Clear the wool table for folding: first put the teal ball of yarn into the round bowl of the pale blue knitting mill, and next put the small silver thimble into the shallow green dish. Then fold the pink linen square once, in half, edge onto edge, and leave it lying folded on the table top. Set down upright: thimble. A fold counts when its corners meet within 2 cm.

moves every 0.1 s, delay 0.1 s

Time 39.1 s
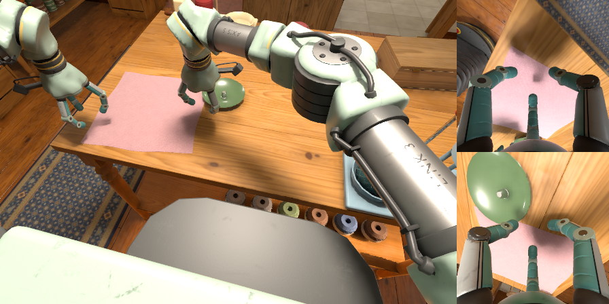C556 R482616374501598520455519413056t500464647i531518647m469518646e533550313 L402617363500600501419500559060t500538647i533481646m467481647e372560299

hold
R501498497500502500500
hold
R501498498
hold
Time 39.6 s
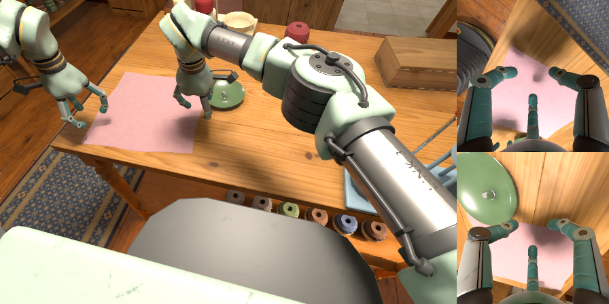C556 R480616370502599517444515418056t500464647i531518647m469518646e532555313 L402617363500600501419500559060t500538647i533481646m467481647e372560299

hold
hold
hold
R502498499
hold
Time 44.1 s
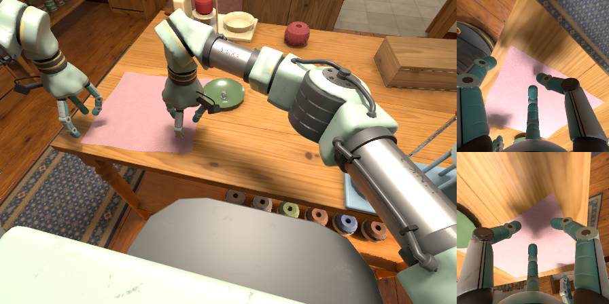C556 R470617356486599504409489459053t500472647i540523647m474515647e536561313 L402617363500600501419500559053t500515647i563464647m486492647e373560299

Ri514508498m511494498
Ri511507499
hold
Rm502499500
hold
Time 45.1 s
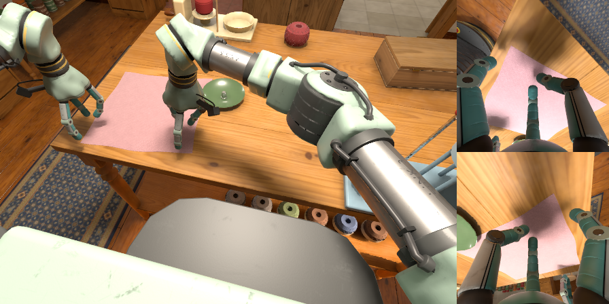C556 R469620356486599504409489459053t500484647i563537647m487508647e536563313 L403621363500600501419500559053t500515647i563464647m486492647e373561299

R501518499 L501518498
R501512498 L501512498
R501506498 L501506499
hold
L501501499
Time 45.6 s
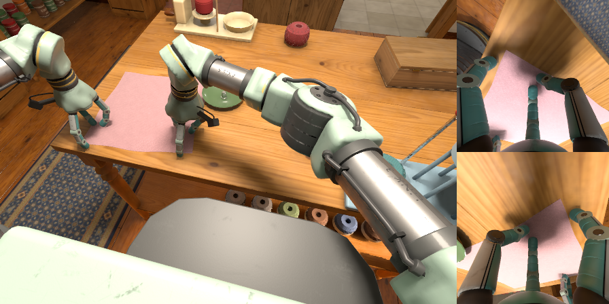C556 R469628356486599504409489459053t500485646i563537647m487508647e534568312 L403629363500600501419500558053t500515646i563464647m486492646e373564298

hold
hold
hold
R501502498 L501502499
hold
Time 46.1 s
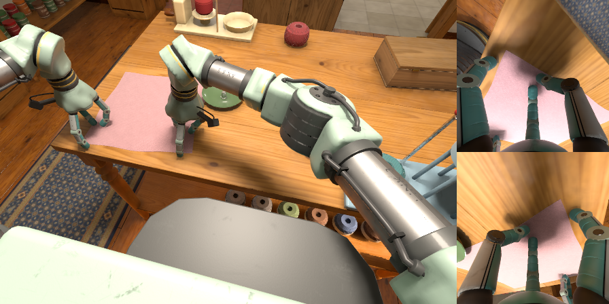C556 R469628356487599505409490459052t500485646i563537647m487508647e534568312 L403629363500600501419500558052t500515646i563464647m487492646e373565299

hold
Ri501499500
R500502498
Ri501498500
Ri501498500
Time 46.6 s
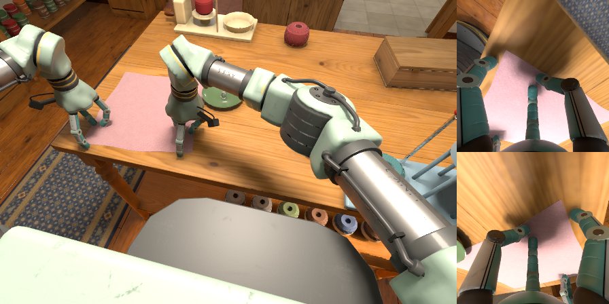C556 R469628357486599505409490459052t500486646i563537647m487508647e534568312 L403629363500600501419500558052t500514646i563464647m487492646e373565299

hold
hold
Ri500499500 Li487508502
Ri499500500 Li480511503
Li480511503
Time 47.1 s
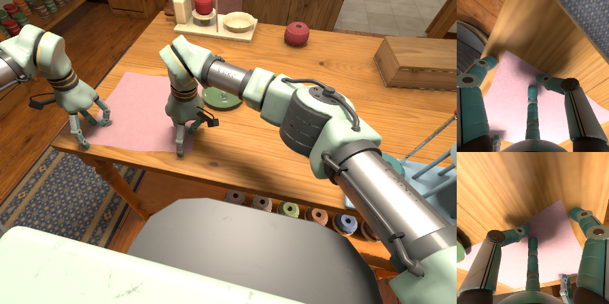C556 R469628357487599505409490459052t500486646i564536647m487508647e534568312 L403629363500600501419500558051t500514646i562464647m487492646e373565299

Ri498501500 Li480511501
Li480511501
L500503500i480511500
Ri498501501 Li480511499
Ri499501501 Li480511499
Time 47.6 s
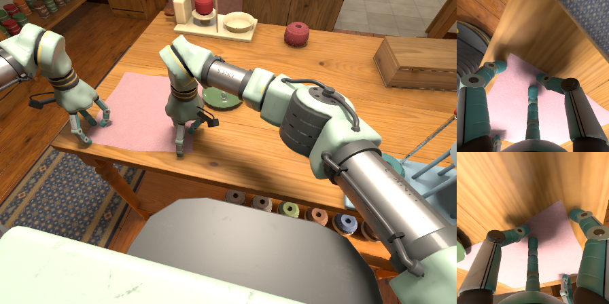C556 R469628357487599505409490459052t500486646i562537646m487508647e534568312 L403629363500600499419501558042t500515646i549472648m487492646e373565300

Ri500500501 Li481510498
R500502499500500500500 Li485508499
Ri502499500
Ri502498500 Li491505499
Ri503498499 Li491505499
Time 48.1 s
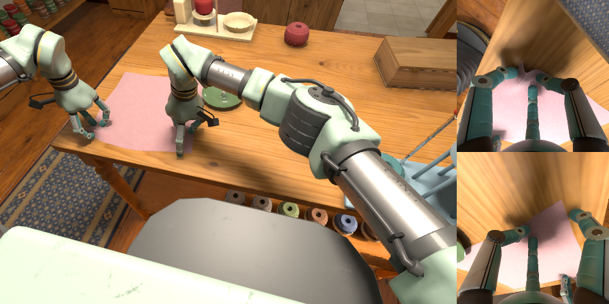C556 R469628357487599504409489459052t500486646i562537647m487508647e533568312 L402629363500600500419500558027t500514646i531482647m487492646e373565300

Ri503497498 L501502500i490506498
Ri492494501 Li491505498
Ri487493502 Li493504498
hold
hold
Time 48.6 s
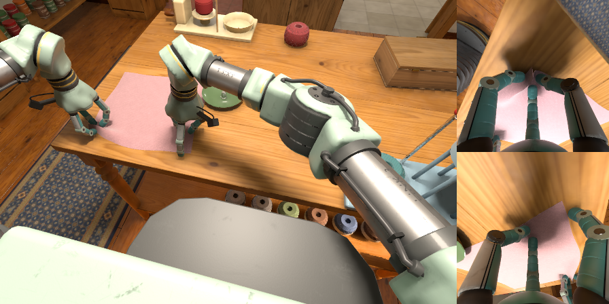C556 R469628357487599504409490459050t500486646i562533646m487508647e533568312 L403629363500600501419500558018t500514646i519488645m488492646e373565299

R501502499
hold
hold
hold
hold
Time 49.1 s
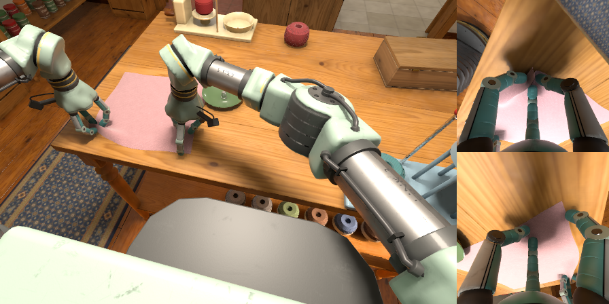C556 R469628356486599504410489459048t500486646i558532647m487508647e533568312 L403629363500600501419500558016t500514646i517490644m488492646e373565299

hold
Rt500504501i497500500m505497500 Lt500497501i501500503m503502501
hold
Rt500504501m505497500 Lt500497501i500501502m503503501
Rt500504501i496498500m505497500 Lt500496500i496502500m504503500
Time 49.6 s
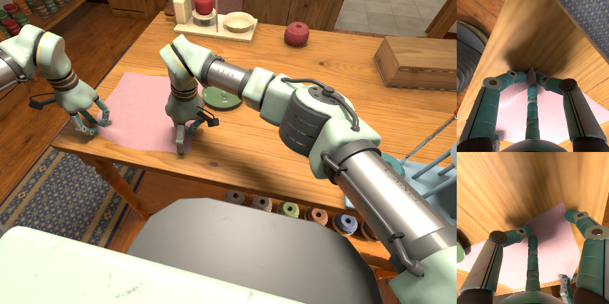C556 R469628356487599504409489459043t500490646i558533647m490506647e533568312 L403629364500600501419500558014t500512646i518489646m490493646e373565299

Rt500504500m505497500 Lt500495500i495503500m504503500
Rt500505500m505497499 Lt500495500m504504500
Rt500505500i495498500m506496499 Lt500494500i496503500m500501500
Rt500505500i495497500m507495498 Lt500494500i495503500
Rt500505499i495497500 Lt500499499i495503500
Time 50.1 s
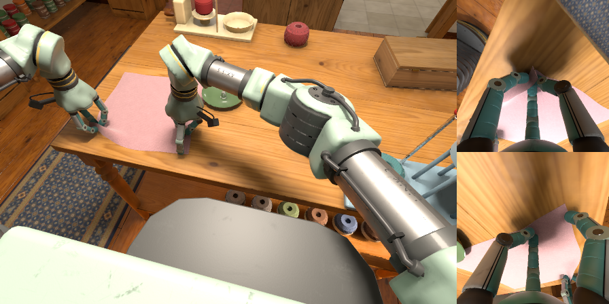C556 R469628356487599504409489459035t500495647i556532646m493505648e533568312 L403628364501600501419500558005t500507648i513492647m492494648e373565299

Rt500504499i495497500 Li495503499
Ri495497500m506494497 Li496503499
Ri495497500 Lt500488494i487508492m513508492
Ri495497500 Lt500476486i474515480m526515480
Ri495497500 Lt500468477i464520466m535520466
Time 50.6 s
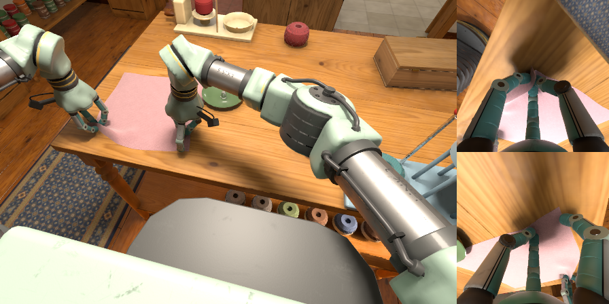C556 R469628357486599505409490459029t500496648i548528646m494506650e534568312 L403629363500600501419500558002t500506647i511494647m492496647e373565299

Ri495497500
Ri495497500
Ri495497500
Ri496497500
Ri496498500
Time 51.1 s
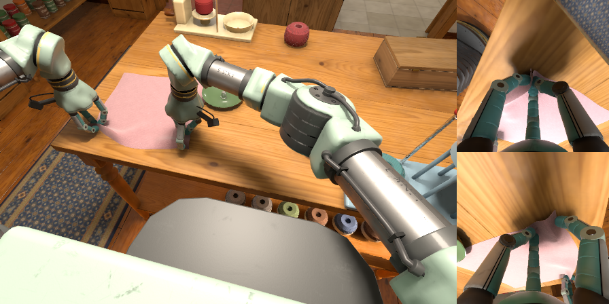C556 R469628357487599505409490459024t500496648i541524646m494506650e534568312 L402629363500600501419500558000t500503646i509493646m493497646e373565299

Ri496498500
Ri496498500
Ri496497500
Ri496497500
Ri496497500
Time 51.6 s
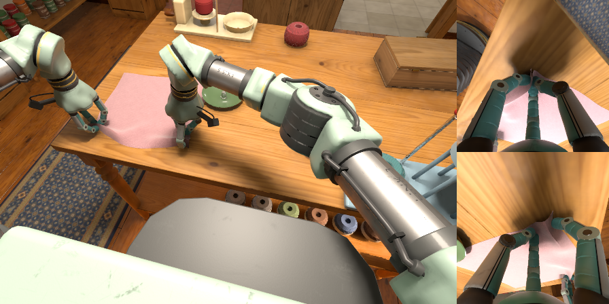C556 R469628357486599505409490459020t500496648i536521646m494506650e534568312 L402629363500600501419500558000t500503646i509493646m493497646e373565299

Ri496498500
Ri496498500
Ri496498500
Ri496498500
Ri496497500
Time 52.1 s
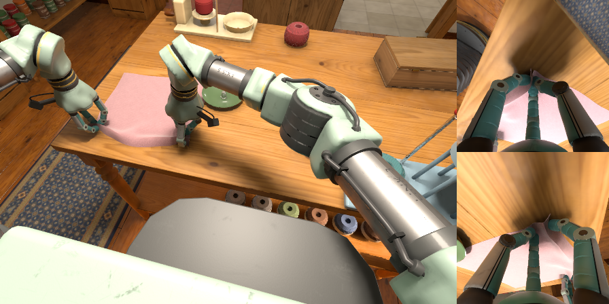C556 R469628357486599505409490459016t500496648i531518646m494506650e534568312 L402629363500600501419500558000t500503646i509493646m493497646e373565299

Ri496497500
Ri496498500
Ri496498500
Ri496498500
Ri496498500
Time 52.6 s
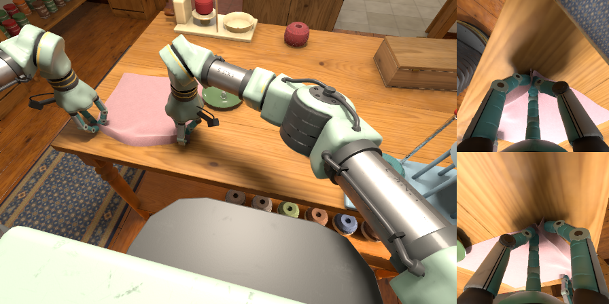C556 R469628357486599505409490459011t500496648i525515646m494506650e534568312 L402629363500600501419500558000t500503646i509493646m493497646e373565299

Ri496498500
Ri496498500
Ri496497500
Ri496497500
Ri496497500
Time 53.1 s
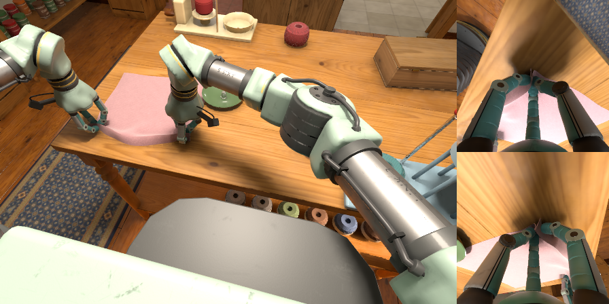C556 R469628357486599505409490459007t500496648i520512646m494506650e534568312 L402629363500600501419500558000t500503646i509493646m493497646e373565299

Ri496498500
Ri496498500
Ri495497500
hold
Ri498499499
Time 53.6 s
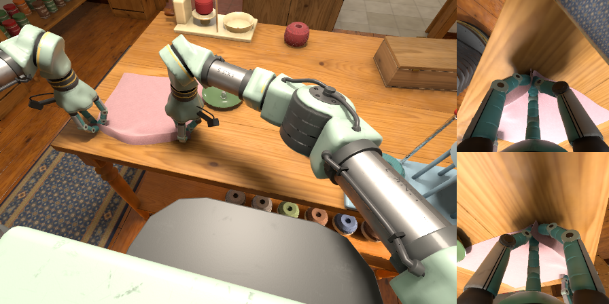C556 R469628357486599505410490459004t500496648i516509647m494506650e534568312 L402629363500600501419500558000t500503646i509493646m493497646e373565299

Rt500513493i487492493m518487488
Rt500524484i473485481m531479473
Rt500533474i464479468m540474457
hold
hold
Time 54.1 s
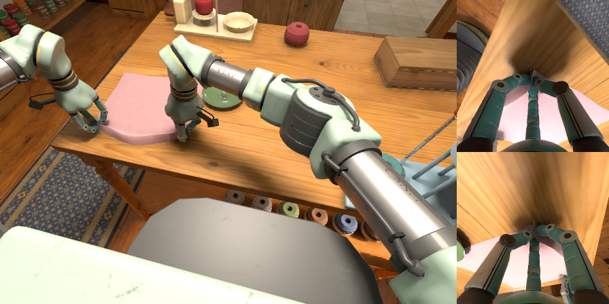C556 R469628356486599505410489459000t500498647i513508646m497506649e534568312 L403629363500600501419500558000t500503646i509493646m493497646e373565299

Ri466480470
hold
hold
R501490496 L500490496
R500477493 L499477492
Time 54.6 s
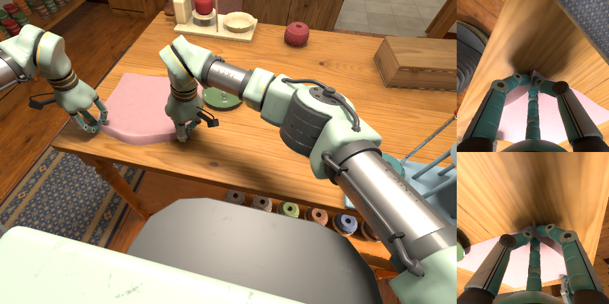C556 R469628356486599505410489459000t500498647i512508646m497507649e534568312 L403629363500600501419500558000t500503646i509493646m493497646e373565299

R498466486 L498466485
R497463477 L497463477
R495470467 L495470467
R494479461 L493478461
R493487457 L492485457
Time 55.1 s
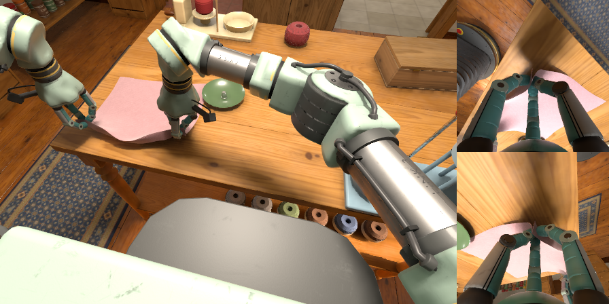C556 R468616349486599505409490459000t500498647i512508646m497507649e538562314 L401617356500600501419500559000t500503646i509493646m493497646e368558292

R492489456 L492487457500500500500
R493489456 L492488456
R493489458 L493488458
R495489466 L494488466
R497489479 L497488479499500500500
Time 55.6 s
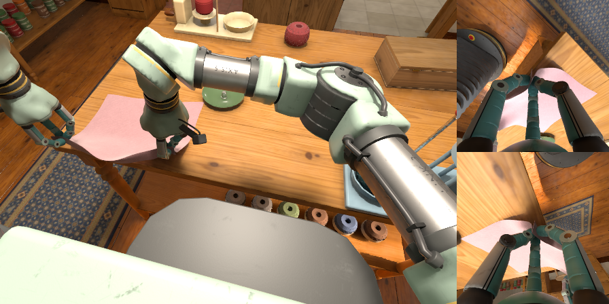C556 R464611330486599505409490459000t500498647i512508646m497507649e541561314 L398611337500600502419499559000t500503646i509493646m493497646e361547276

R502490504499500500500e497497500 L501490504
R506492526498500500500 L505491526
R509494540 L507493541499500500500
R509495543498499501500 L507494544
R509497542 L508497543
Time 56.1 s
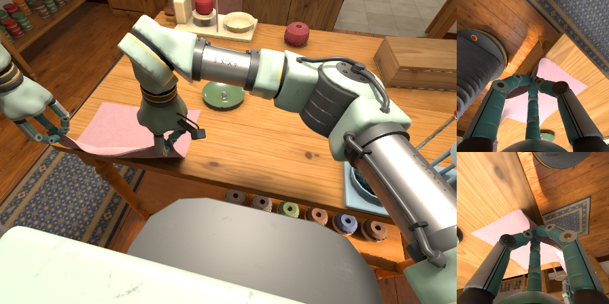C556 R465608333487599503409489459000t500498647i512508646m498507648e541559315 L398607340500600500419500558000t500503646i509493646m493497646e362549279

R509500541 L508500541
R509504536 L507504537
R508506530 L506507531
R505505518 L504505519
R503502507501501501500
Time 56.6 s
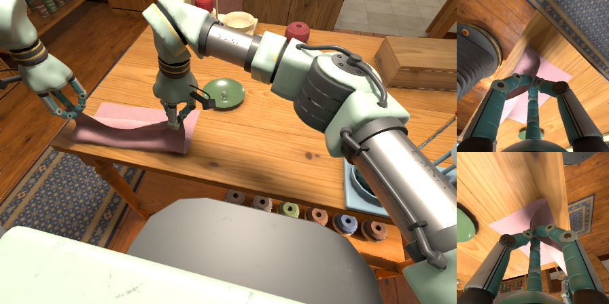C556 R468609351486599501410488458000t500498647i512508646m498507649e537556314 L401608358500600500419500558000t500503646i509493646m493497646e370558295

R501499500
R501498498
R501498498501500500500
hold
hold
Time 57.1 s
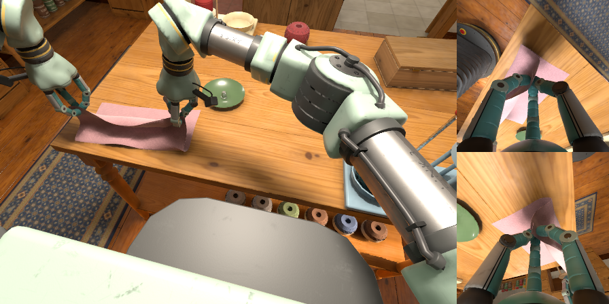C556 R469609353485599502410487459000t500498647i512508646m498507648e537556314 L401609360500600500419500558000t500503646i509493646m493497646e371559297

hold
hold
hold
hold
hold
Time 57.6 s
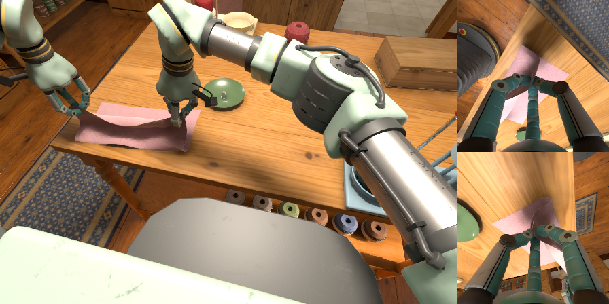C556 R469609353485599503410488459000t500498647i512508646m498507648e537556314 L401609360500600500419500558000t500503646i509493646m493497646e371559297

hold
hold
hold
hold
hold
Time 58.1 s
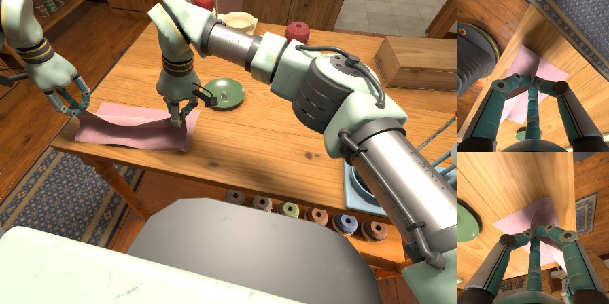C556 R469609353485599503410488459000t500498647i512508646m498507648e537556314 L401609360500600500419500558000t500503646i509493646m493497646e371559297

hold
hold
hold
hold
hold
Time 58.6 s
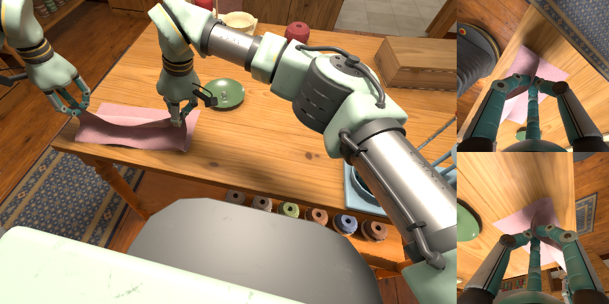C556 R469609353485599503410488459000t500498647i512508646m498507648e537556314 L401609360500600500419500558000t500503646i509493646m493497646e371559297

hold
hold
hold
hold
hold
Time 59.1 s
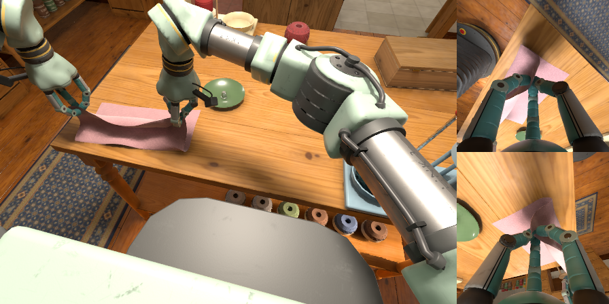C556 R469609353485599503410488459000t500498647i512508646m498507648e537556314 L401609360500600500419500558000t500503646i509493646m493497646e371559297

hold
hold
hold
hold
hold
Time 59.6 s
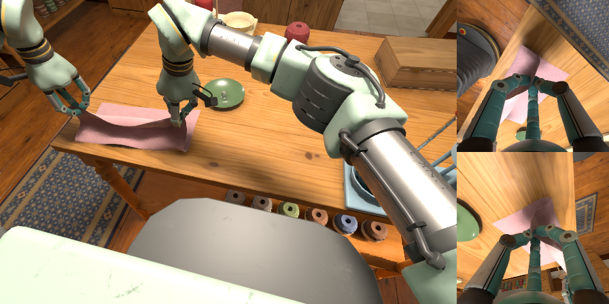C556 R469609353485599503410488459000t500498647i512508646m498507648e537556314 L401609360500600500419500558000t500503646i509493646m493497646e371559297

hold
hold
hold
hold
hold
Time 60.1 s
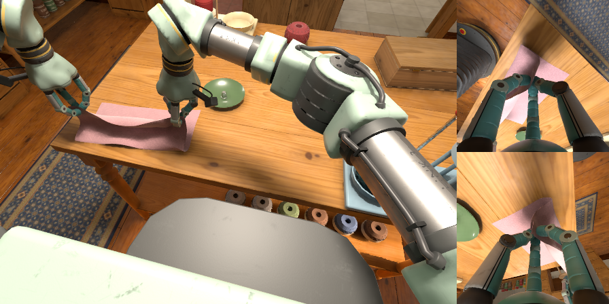C556 R469609353485599503410488459000t500498647i512508646m498507648e537556314 L401609360500600500419500558000t500503646i509493646m493497646e371559297

hold
hold
hold
hold
R502505510500499503500 L500506509
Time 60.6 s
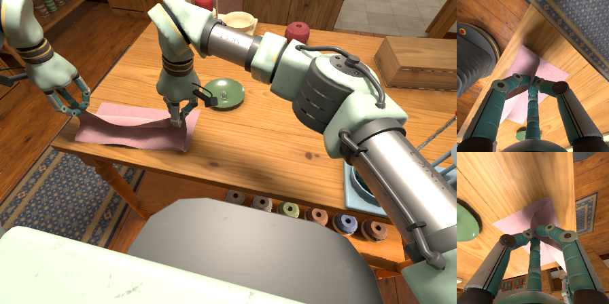C556 R469609353485599503410488459000t500498647i512508646m498507648e537556314 L401609360500600500419500558000t500503646i509493646m493497646e371559297

R503513520500499505500 L500514518500499500500
R504524527501499507500 L501525524
R504530525501499508500 L502531523
R504532518501500507500 L502533516
R504529510501500506500 L502529509
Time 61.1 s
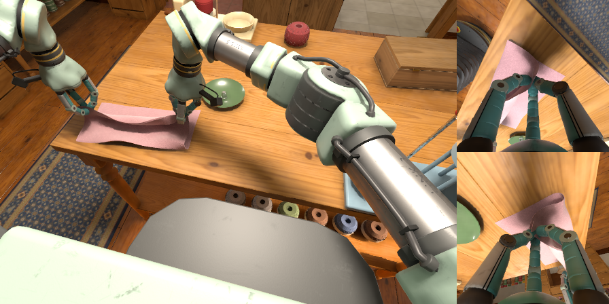C556 R469617362478597503411481458000t500498647i512508646m498507648e535561313 L401617368500600500418500558000t500503646i509493646m493497646e375563302

R502519502 L502517503
R502508499
hold
L500499498
hold
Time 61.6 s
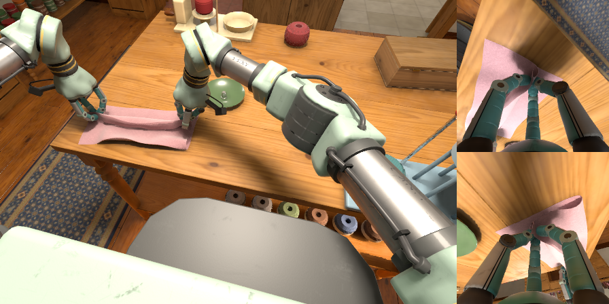C556 R470625365473596503413477457000t500498647i512508646m498507648e535567312 L401625371500600500418500558000t500503646i509493646m493497646e378567304

hold
hold
hold
Rm537474459
Rt500523482i472483478m531478469 Lt500478483i472518475m528515475
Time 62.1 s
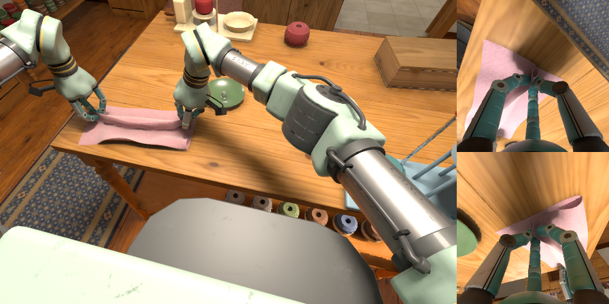C556 R470626365473596503413477457000t500498647i512508646m498507648e535567312 L401625371500600500418500558000t500503646i509493646m493497646e378567304

Rt500501494i488492492m509491488 Lt500498494i490508491m509504491
Rt500483500i504502500m488503497 Lt500516500i507498500m491494500
Rt500483500i508505502m483506499 Lt500519501i511495501m486491501
Rt500479501i509507502m481508500 Lt500520502i512493502m485489503
Rt500489501i506504502m488505502 Lt500509501i507495501m491494502
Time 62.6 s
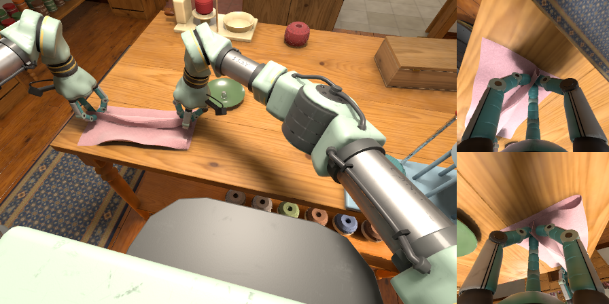C556 R470626365473596503413477457012t500486646i514508645m490507645e535567312 L401625371500600500418500558014t500515645i513493645m488494645e378567304

Rt500496500m496501500 Lt500502501i502498501m497498501
Rt500501501m501500501 Lt500498500
Lt500498500m501501500
Rt500501500
hold
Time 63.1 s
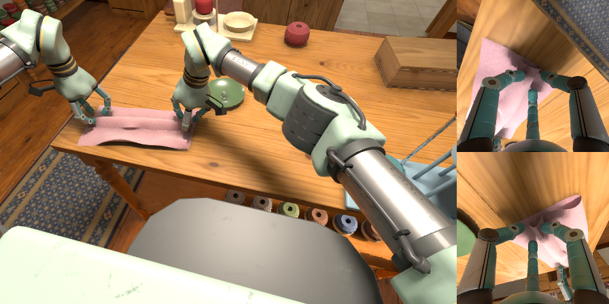C556 R470625365473596503413477457031t500476647i521512647m480512647e535567312 L401625371500600500418500558031t500523646i520488647m479488647e378567304

hold
hold
hold
hold
R501498499 L501498499
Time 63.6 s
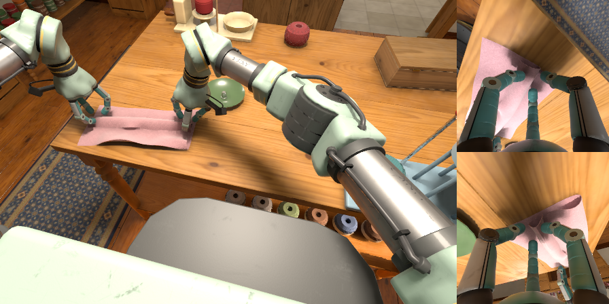C556 R470625365473596503413477457030t500477646i521512647m480512647e535567312 L401625371500600500418500558030t500523646i520488647m480488647e378567304

R502498506503500501500 L501498505
R503496515507501501500 L502497514
R504493521510502502500 L503495520
R504488522510502502500 L504492522
R503480516507501502500 L503486518
